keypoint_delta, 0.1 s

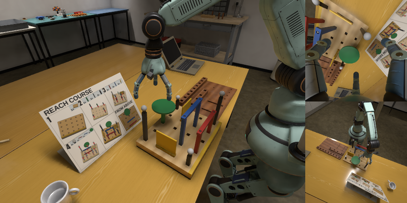R 0 361 578, 0 100 -1, -80 0 60, 132, tips 0 -74 146, 65 37 147, -64 37 146. Base. Camera 1373, -1 58 81, 100 1 0

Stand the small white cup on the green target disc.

R499500499498501504505501498t500500501i500500500m500500500 B496530499
